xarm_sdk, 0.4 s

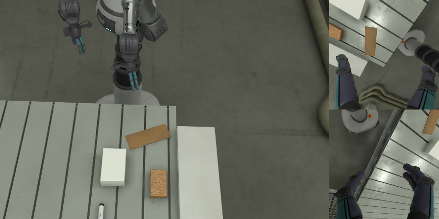R 291 43 287, 7 18 -98, 20 96 19, 58, tips 0 -36 96, 8 34 97, -8 34 97. L 257 299 302, 3 4 -100, -35 -94 -5, 83, tips 0 61 89, 8 -59 92, -8 -59 92. Camera 879 985 1447, -44 -36 -82, -70 71 7
right.set_servo_cartesian([290.8, 42.7, 287.0, 169.1, 1.7, 167.8])
right.set_gripper_position(597)
right.move_thumb(0.0, -35.7, 96.5)
right.move_index(7.6, 34.1, 97.2)
right.move_middle(-7.6, 34.1, 97.2)
left.set_servo_cartesian([256.6, 298.6, 301.7, -177.3, -1.0, -20.5])
left.set_gripper_position(850)
left.move_thumb(0.0, 60.9, 89.1)
left.move_index(7.6, -59.2, 92.0)
left.move_middle(-7.6, -59.2, 92.0)

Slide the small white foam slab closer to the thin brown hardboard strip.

right.set_servo_cartesian([304.3, 61.7, 273.7, 159.6, -0.8, 157.8])
right.set_gripper_position(351)
right.move_thumb(0.0, -25.9, 96.6)
right.move_index(7.6, 19.7, 97.2)
right.move_middle(-7.6, 19.7, 97.2)
left.set_servo_cartesian([284.8, 315.4, 285.7, -174.7, -0.8, -37.7])
left.move_thumb(0.0, 55.1, 92.4)
left.move_index(7.6, -67.9, 85.1)
left.move_middle(-7.6, -67.9, 85.1)
